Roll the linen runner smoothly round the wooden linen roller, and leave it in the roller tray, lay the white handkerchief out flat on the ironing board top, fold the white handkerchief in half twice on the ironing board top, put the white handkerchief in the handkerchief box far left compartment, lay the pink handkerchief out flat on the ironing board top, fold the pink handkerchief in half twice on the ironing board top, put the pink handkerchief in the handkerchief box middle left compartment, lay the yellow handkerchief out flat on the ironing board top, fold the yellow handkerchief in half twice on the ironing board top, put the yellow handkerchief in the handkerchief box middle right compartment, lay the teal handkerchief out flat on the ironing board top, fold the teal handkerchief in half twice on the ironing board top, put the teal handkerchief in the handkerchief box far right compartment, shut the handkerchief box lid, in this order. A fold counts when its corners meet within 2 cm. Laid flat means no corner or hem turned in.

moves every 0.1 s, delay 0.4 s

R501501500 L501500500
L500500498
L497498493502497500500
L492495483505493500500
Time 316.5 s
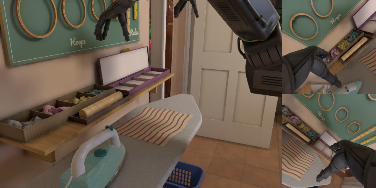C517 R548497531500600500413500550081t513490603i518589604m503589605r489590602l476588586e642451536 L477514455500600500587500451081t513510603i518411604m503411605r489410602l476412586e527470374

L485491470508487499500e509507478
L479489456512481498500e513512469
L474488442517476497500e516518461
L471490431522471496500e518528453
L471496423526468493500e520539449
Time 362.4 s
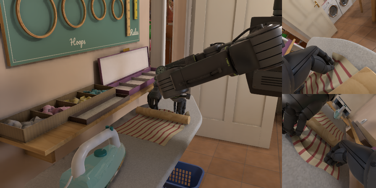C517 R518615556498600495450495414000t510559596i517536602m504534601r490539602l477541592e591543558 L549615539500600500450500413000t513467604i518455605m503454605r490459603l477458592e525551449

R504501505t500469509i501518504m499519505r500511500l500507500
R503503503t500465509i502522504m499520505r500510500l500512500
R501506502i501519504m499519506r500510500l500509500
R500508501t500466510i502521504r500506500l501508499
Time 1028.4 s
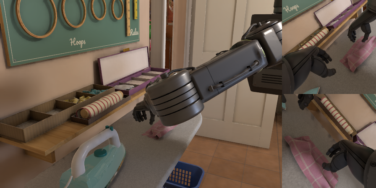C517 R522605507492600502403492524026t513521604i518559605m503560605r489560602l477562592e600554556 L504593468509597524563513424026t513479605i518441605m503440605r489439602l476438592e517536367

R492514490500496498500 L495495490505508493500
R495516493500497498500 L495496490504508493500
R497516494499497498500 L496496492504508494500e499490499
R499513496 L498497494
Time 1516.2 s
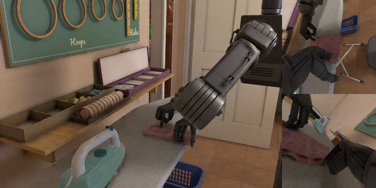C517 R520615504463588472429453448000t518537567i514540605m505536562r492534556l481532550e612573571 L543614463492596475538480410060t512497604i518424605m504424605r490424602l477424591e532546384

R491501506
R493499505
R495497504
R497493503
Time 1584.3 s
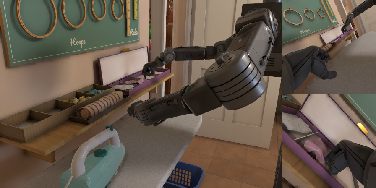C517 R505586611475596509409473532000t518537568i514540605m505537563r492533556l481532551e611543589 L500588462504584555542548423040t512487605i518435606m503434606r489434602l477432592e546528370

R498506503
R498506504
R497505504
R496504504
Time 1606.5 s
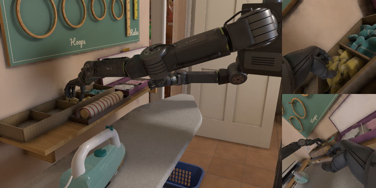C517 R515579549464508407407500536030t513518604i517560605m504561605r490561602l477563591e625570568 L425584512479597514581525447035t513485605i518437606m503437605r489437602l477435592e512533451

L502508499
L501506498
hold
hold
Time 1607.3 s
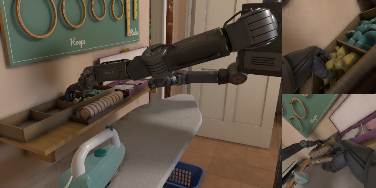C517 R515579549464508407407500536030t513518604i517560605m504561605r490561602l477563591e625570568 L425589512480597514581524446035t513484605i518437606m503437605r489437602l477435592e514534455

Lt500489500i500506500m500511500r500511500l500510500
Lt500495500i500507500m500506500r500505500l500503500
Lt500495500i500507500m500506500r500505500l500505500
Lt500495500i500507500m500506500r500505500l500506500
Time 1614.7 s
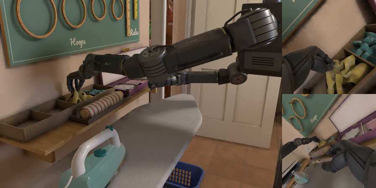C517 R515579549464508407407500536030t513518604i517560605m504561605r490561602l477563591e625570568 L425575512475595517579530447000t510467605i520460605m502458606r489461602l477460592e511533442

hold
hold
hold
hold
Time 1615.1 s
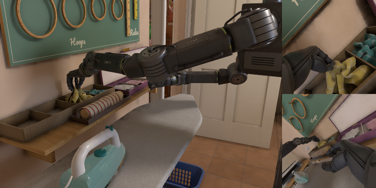C517 R515579549464508407407500536030t513518604i517560605m504561605r490561602l477563591e625570568 L425573512474595517579531447000t510467605i520460605m502458606r489461602l477460592e510533441

hold
L502492499501500502500
L503483498502500503500
L503476496503500504500
L503473496503501505500
L503472497504501505500
L503471498504501506500
L504471499504501505500
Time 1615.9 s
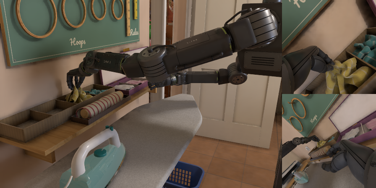C517 R515579549464508407407500536030t513518604i517560605m504561605r490561602l477563591e625570568 L426571512473594518578533447000t510467605i520460605m502458606r489461602l477460592e510533440

L505470499504501505500
L506471500504501505500e498493487
L507471500504501505500
L507470499504501506500
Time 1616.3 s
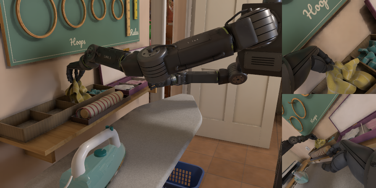C517 R515579549464508407407500536030t513518604i517560605m504561605r490561602l477563591e625570568 L426562511468592522576539448000t510467605i520460605m502458606r489461602l477460592e510532435

L508469498504501506500
L509467497504502506500
L510464497505504507500
L512461496506505507500
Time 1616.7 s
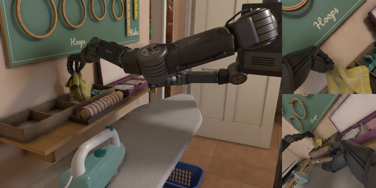C517 R515579549465508407407500536030t513518604i517560605m504561605r490561602l477563591e625570568 L427553511463589526573545449000t510467605i520460605m502458606r489461602l477460592e509530431

L514460495506505508500
L516461493506505508500
L517464492506505508500
L520470493506505507500
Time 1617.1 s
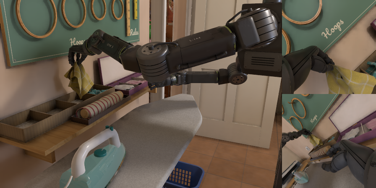C517 R515579549465508407407500536030t513518604i517560605m504561605r490561602l477563591e625570568 L429543511458586530570552450000t510467605i520460605m502458606r489461602l477460592e509529427

L522477493506505507500
L525487494505507505500
L528495494504509504500
L532499493503510503500
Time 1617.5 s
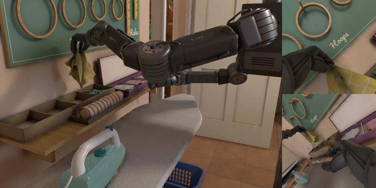C517 R515579549465508407407500536030t513518604i517560605m504561605r490561602l477563591e625570568 L433531509453580538562560450000t510467605i520460605m502458606r489461602l477460592e509528421

L536501492503510502500
L540501493503511502500
L543500493502511501500e511496470
L546501493502511501500e512495470
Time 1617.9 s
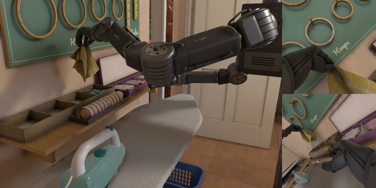C517 R515579549465508407407500536030t513518604i517560605m504561605r490561602l477563591e625570568 L440525508451574545555567450000t510467605i520460605m502458606r489461602l477460592e511528414

L547502492502511501500
L546502492502511501500
L543502494502511501500
L539502496501511500500
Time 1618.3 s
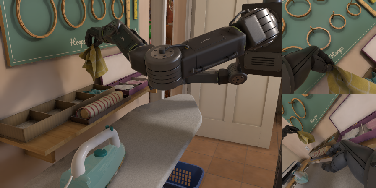C517 R515579549465508407407500536030t513518604i517560605m504561605r490561602l477563591e625570568 L451525506454572552547570446000t510467605i519461605m502458606r489461602l477460592e514529405

L535503497499510499500
L533503497498510499500
L531504498498510499500
L530505498498510499500
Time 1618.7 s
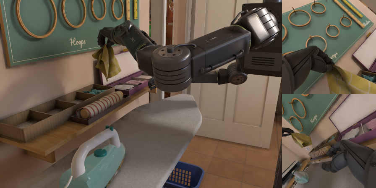C517 R515579549465508407407500536030t513518604i517560605m504561605r490561602l477563591e625570568 L465525504459570558540571443000t510467605i519461605m502458606r489461602l477460592e518528397

L529506498498510498500
L528508498497510498500
L528509499497510499500
L527510500498509499500
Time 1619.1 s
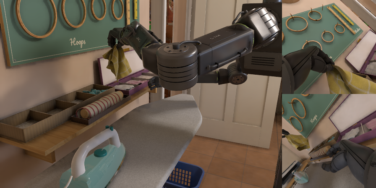C517 R515579549465508407407500536030t513518604i517560605m504561605r490561602l477563591e625570568 L476526503466571562534570438000t510467605i519461605m502458606r489461602l477460592e521524391

L526510501498509499500
L519508500
hold
hold
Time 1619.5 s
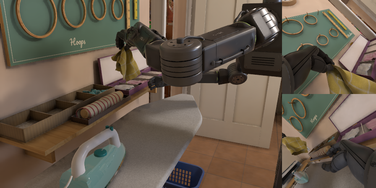C517 R515579549465508407407500536030t513518604i517560605m504561605r490561602l477563591e625570568 L485528503474573563528568432000t510467605i519461605m502458606r489461602l477460592e523522388

hold
hold
hold
hold
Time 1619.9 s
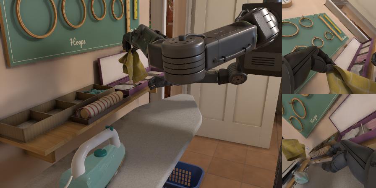C517 R515579549464508407407500536030t513518604i517560605m504561605r490561602l477563591e625570568 L490530503478574563524567430000t510467605i519461605m502458606r489461602l477460592e523521387

hold
hold
L501500500
hold
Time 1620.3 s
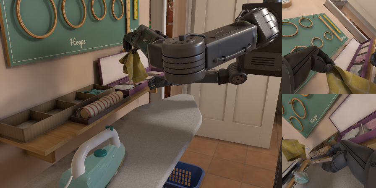C517 R515579549464508407407500536030t513518604i517560605m504561605r490561602l477563591e625570568 L490530503478574563524567430000t510467605i519461605m502458606r489461602l477460592e523521387

L501500500500501500500
R501499497496499501500 L504499502500504500500
R501497493492498502500 L508497504500507500500
R500495490488496503500 L510495506500510500500
R500494488486496504500m500499500r500499500 L512494508500512500500m502509496
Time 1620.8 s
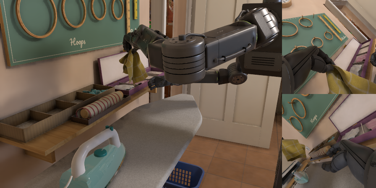C517 R515579549464508407407500536030t513518604i517560605m504561605r490561602l477563591e625570568 L490530503478574563524567430000t510467605i519461605m502458606r489461602l477460592e523521387

R499493488485495504500 L512494509500513500500
R499494488485496504500i500499500l500499500 L512493509500514500500
R499493488485496504500 L512493510500514500500
R500494488485496504500t500501500 L512493510500514500500
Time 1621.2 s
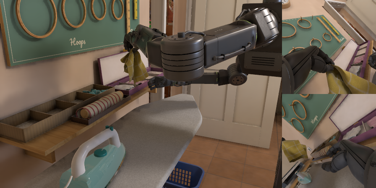C517 R515578548466502406406501534030t513518604i517560605m504561605r490561602l477563591e624571566 L492530504482574564520567428000t509467605i519461605m502458606r489461602l477460592e522519387

R500494487485495504500 L512493510501514500500i497511495
R499495488484495504500 L512493510501514500500
R499495488484495504500 L512493509501513500500
R500494487485495504500m500499500 L512492509501513500500
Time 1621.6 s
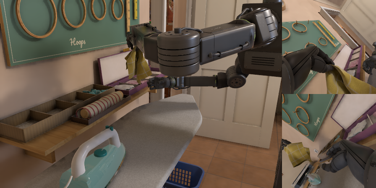C517 R515575544471486405404502529029t513518604i517560605m504560605r490560602l476562591e621574561 L495528507491575566510566426000t510467605i519461604m505457607r489461602l477460592e520517390

R500494487485495504500 L513493509500513500500
R500494487485496504500i500499500r500499500l500499500 L514493509500513500500e492505516
R499495488485496504500 L514494509500514500500e492504517
R499494487485496504500t500501500 L513493509500514500500
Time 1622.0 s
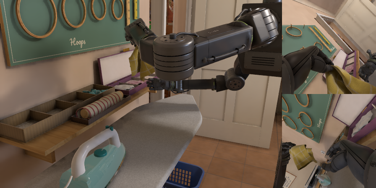C517 R514573541476469408403502524028t513519604i517560605m504560605r490560602l476562591e618575556 L499525510501575567499567425000t509467605i516461605m505457607r489461602l477460592e518521394

R499494487485495504500 L512494509500513500500
R499494486485495504500 L512494509500513500500
R499496489488496503500 L510496507500510500500
hold
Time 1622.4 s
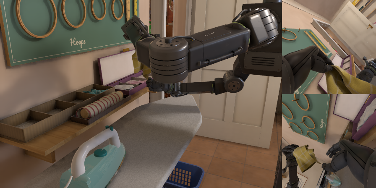C517 R514570537482454413402502519027t513519604i517559605m504559605r490559602l476561591e615577551 L503523513510575566489567426000t508467605i516461605m505457607r489461602l477460592e516523399

hold
hold
hold
hold
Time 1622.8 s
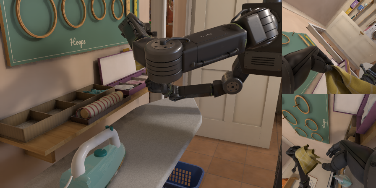C517 R514568533488441420401500514026t513520604i517559605m504559605r490559602l476561591e611577545 L506521515519575564479567428000t508467605i516461604m505457607r489461602l477460592e513524404

hold
hold
R502500500 L501501500
hold
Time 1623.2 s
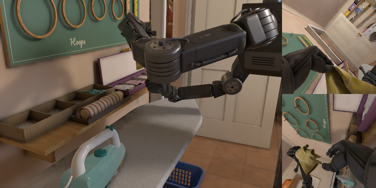C517 R514568533489438422401500513026t513520604i517559605m504559605r490559602l476561591e611577544 L507521516521575563477567429000t508467605i516461604m505457607r489461602l477460592e513525405

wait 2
R500497494
R498493487
R497490483
R496489482
R497489483e502502496
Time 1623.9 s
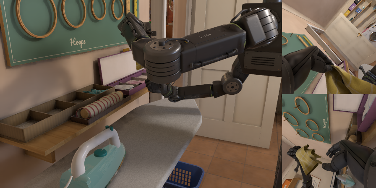C517 R514567533489438422401500513026t513520604i517559605m504559605r490559602l476561591e611577544 L507521516521575563478567429000t508467605i516461604m505457607r489461602l477460592e513525405

R497490485500501500500e502502497
R499491486
R500492488
R500493489
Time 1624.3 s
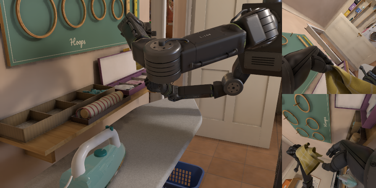C517 R512565528489438422401500513026t513520604i517559605m504559605r490559602l476561591e611578543 L507521516521575563477567429000t508467605i516461604m505457607r489461602l477460592e513525406

R500494490
R500494491
R500495492
R500496494
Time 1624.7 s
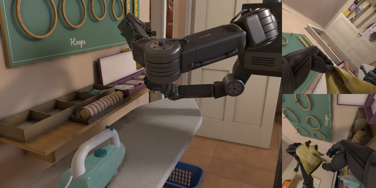C517 R512562524489438422401500514026t513520604i517559605m504559605r490559602l476561591e612579541 L507521516521575563478567429000t508467605i516461604m505457607r489461602l477460592e513525406

hold
hold
hold
hold
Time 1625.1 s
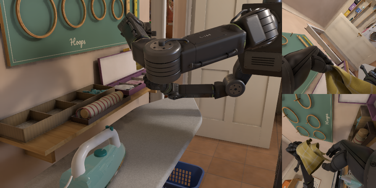C517 R511560521489438422401500514026t513520604i517559605m504559605r490559602l476561591e612579540 L507521516521575563478567429000t508467605i516461604m505457607r489461602l477460592e513525406

Rt500504500i500496500m500495500r500496500l501495500
R502500499t500505499i500498500m500499500
Rt500501500m500499500r500498500l500498500
Rt500502500i500499500m500499500r500498500l500499500
R502501500t500509498i500495499m500497499
Rt500501500i501500500m499500500
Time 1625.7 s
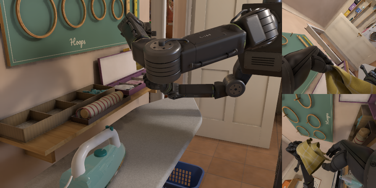C517 R511559521489438422401500514025t513521604i517558605m504558605r490558602l477560591e612579540 L507521516521575563478567429000t508467605i516461604m505457607r489461602l477460592e513525406

Rt500507498i500496499m500498499
Rt500496501i500501501m500499501
Rt500501501i500497501m500496501r500496500l500496500
Ri500497501m500496501
